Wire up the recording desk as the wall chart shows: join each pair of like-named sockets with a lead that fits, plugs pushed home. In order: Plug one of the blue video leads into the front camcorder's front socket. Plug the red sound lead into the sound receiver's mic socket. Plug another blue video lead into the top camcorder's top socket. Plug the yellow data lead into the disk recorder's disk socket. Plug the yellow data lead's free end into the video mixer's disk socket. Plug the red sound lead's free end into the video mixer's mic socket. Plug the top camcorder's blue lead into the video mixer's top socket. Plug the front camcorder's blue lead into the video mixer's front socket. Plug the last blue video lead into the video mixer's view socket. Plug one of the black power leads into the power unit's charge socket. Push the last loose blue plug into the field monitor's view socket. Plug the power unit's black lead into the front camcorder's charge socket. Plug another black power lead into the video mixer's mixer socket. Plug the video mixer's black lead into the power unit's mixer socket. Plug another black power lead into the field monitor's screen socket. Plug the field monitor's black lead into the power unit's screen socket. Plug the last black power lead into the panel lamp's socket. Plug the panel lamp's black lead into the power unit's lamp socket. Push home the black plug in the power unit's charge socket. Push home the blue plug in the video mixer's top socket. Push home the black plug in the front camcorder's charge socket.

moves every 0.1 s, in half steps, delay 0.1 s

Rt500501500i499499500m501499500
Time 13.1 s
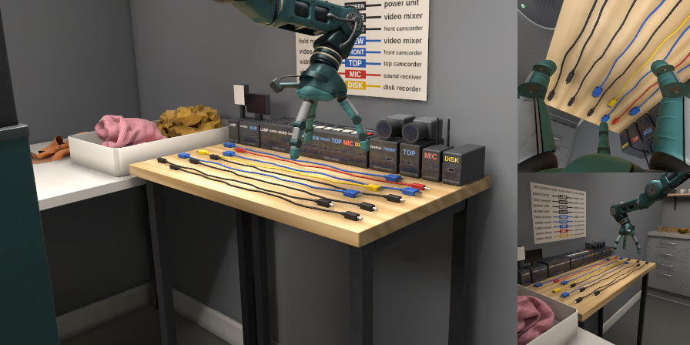C515 R531565538500600500570500571148t500416653i573542653m427542653e490484519

Rt500503500i495497501m505497501
Rt500522506i483490505m517490505
Rt500525507i483490505m517490505
Rt500525505i483490503m517490503
Rt500529501i483490502m517490502
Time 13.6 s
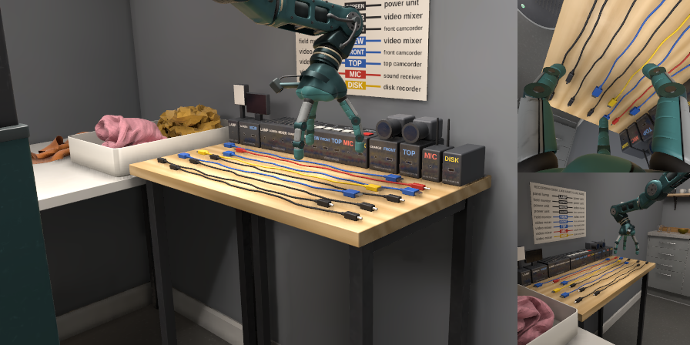C515 R531565538500600500570500571120t500433658i560535656m440535656e490483519

Rt500532497i483490501m517490501
Rt500532494i483490500m517490500
Rt500531490i483490499m517490499
Rt500529486i483490497m517490497
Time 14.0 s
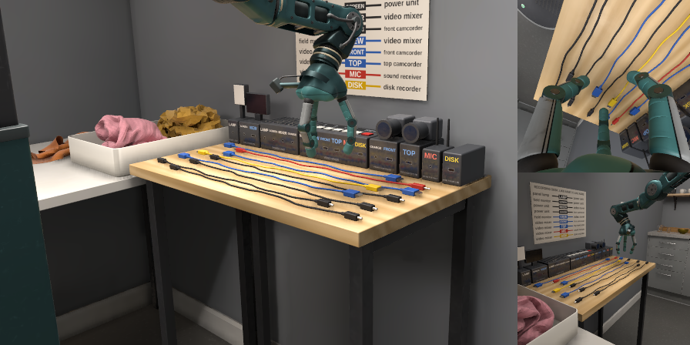C515 R531565538500600500570500571065t500470657i540523658m460523658e490483519

Rt500527484i486492497m514492497
Rt500524481i490494496m510494496
Rt500520481i493496497m507496497
Rt500517483
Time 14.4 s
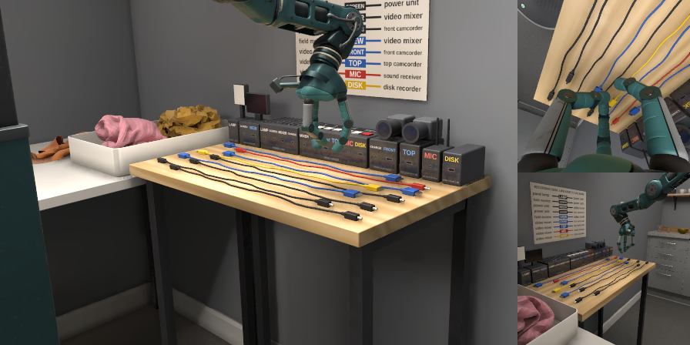C515 R531565538500600500570500571022t500506638i523513655m477513655e490483519

Rt500514484i498499499m502499499
R499502501501500499500t500512480
R498508504t500507489
R495514507503498497500t500503494
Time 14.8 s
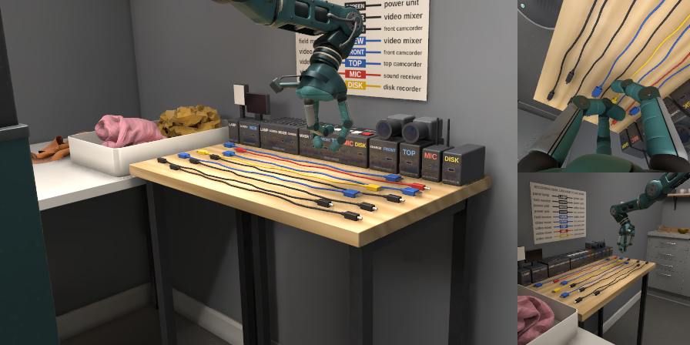C515 R531565538500600500570499571029t500526616i519511653m481511653e490484519

R494514508506498495500t500500497
R491520508507498493500
R490522509509498492500t500500497
R485524510509498489500t500500496
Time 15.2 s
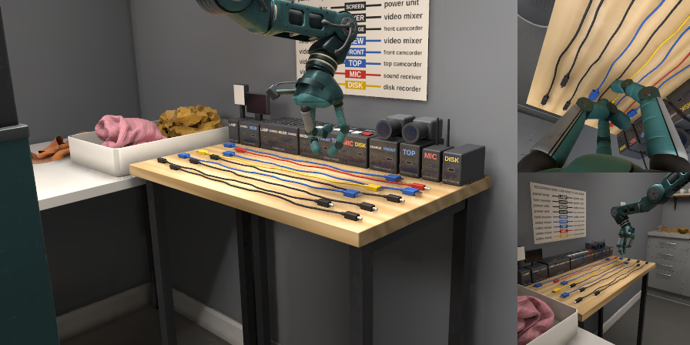C515 R530569540503600504569495572031t500529608i519511653m481511653e486489518

R481526512511498488500t500500496
R477524513512498489500
R472522511513498488500
R467518508515496487500
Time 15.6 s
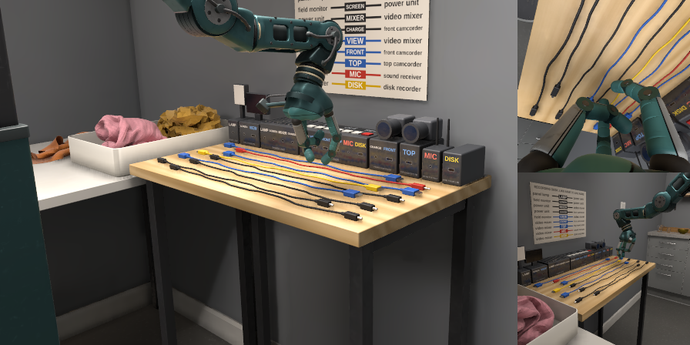C515 R527573542510599510568485572031t500529604i519511653m481511653e477499514

R461514505515496487500t500500501
R460508503515496487500
R455502500516496485500t500500502
R451496498518494487500t500501502
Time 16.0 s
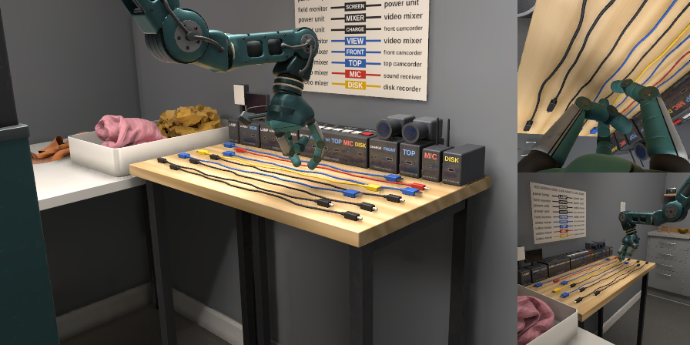C515 R519576544520595522563470571031t500529604i519511653m481511653e464509507

R448490495518494487500t500501503
R447484494518494487500
R444476491515496487500t500500501
R444470488515496487500
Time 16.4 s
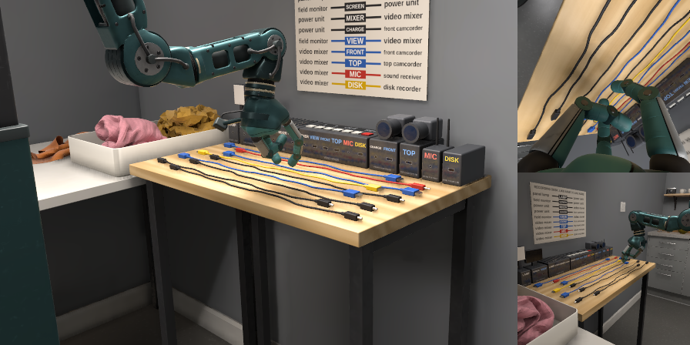C515 R508574544528589535557455569032t500530607i519511653m481511653e448517497

R446466487516494488500
R447464485516494488500
R450462486515496490500
R454462484513496491500
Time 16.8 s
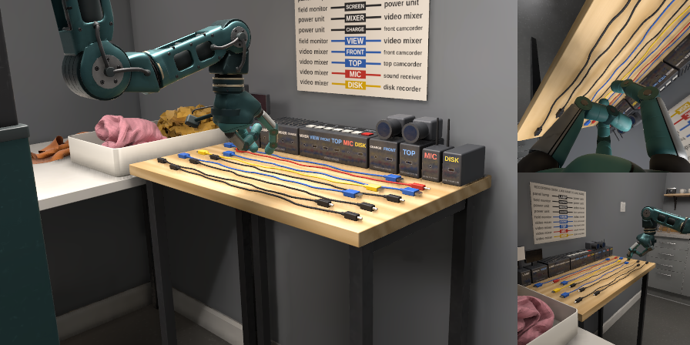C515 R496567541535582546549443565032t500529607i519511653m481511653e434520487

R458462486512496492500
R462464488510496494500
R469468490507496493500
R475474490506498495500
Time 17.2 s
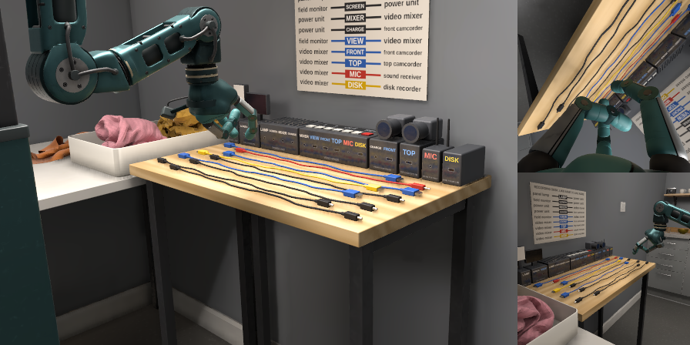C515 R487558539538575554544434561032t500530607i519511653m481511653e423519478

R481480493504498496500
R488486495
hold
hold
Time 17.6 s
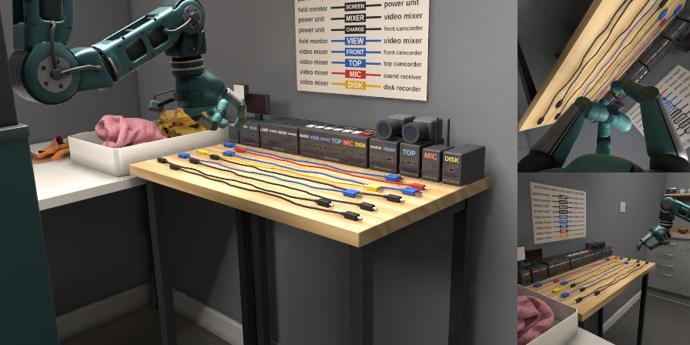C515 R483554537540572557541431560032t500529607i519511653m481511653e419518475

R500500500
hold
hold
R500504500
R500518500e499516499
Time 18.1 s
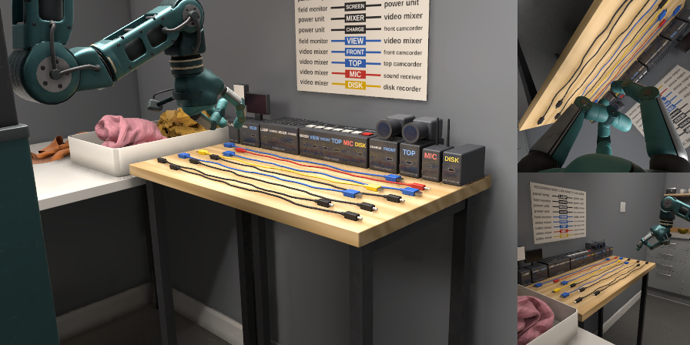C515 R483554537540572557541431560032t500529607i519511653m481511653e419518475

R500534500e499534499
R500542500e499544499
R500540500e500542500
R500530500e500534500
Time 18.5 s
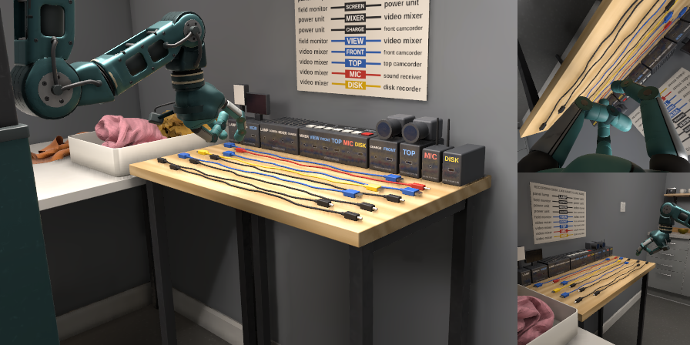C515 R483561537540572557541431560032t500530607i519511653m481511653e418524474

Re500518500
R500502500501500499500
hold
hold
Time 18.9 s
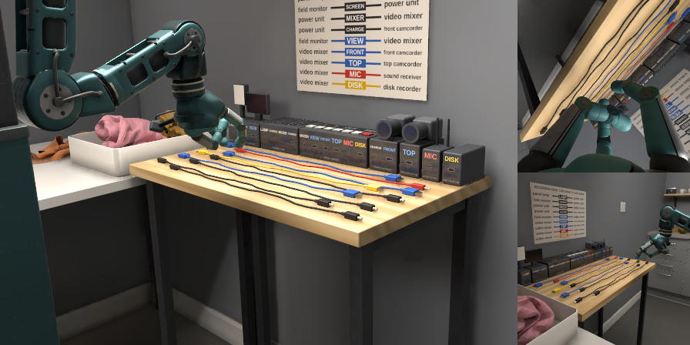C515 R483564537540572557541430559032t500529607i519511653m481511653e418528474

R500500500
B502500505
B506500518
R500500503 B513500536
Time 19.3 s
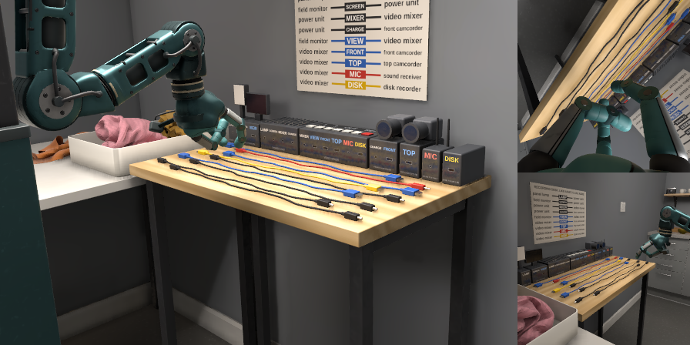C515 R483564537540572557540430559032t500530607i519511653m481511653e418528474

B518501551
B522501562
B524502568
B525502568
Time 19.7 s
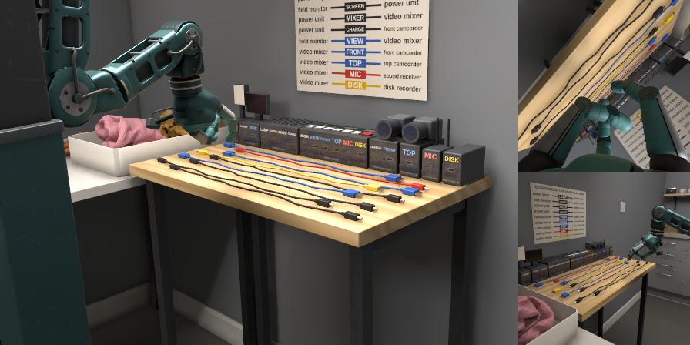C515 R477563551532572562532430564032t500529607i519511653m481511653e422528480

B523501562
B518501550
B513501537
B507500520
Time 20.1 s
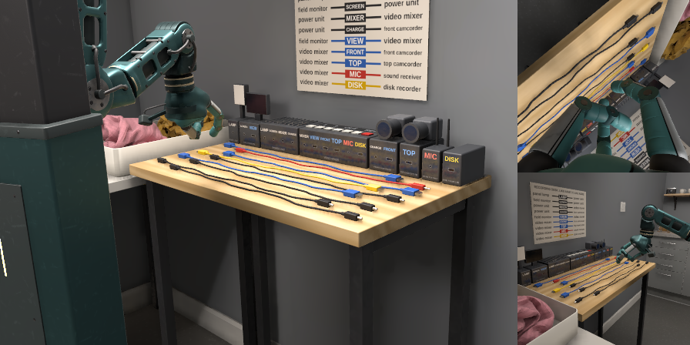C515 R468564569520572567520431569032t500530607i519511653m481511653e426528488

B507500501
B517500485
R502500499 B533499471
B546498460
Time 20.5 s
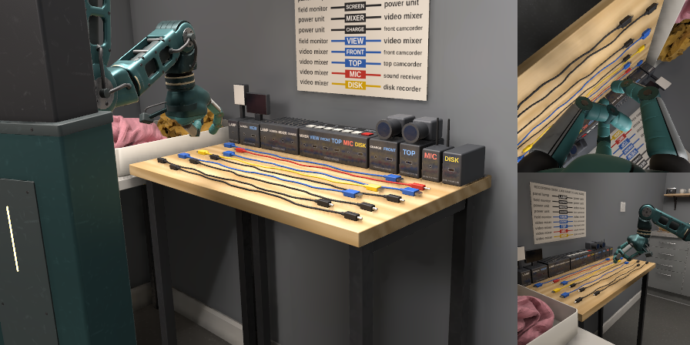C515 R467563572519571567518430569032t500530607i519511653m481511653e428528492

R509506511 B553498455
B551498458
B543499464
B528499476
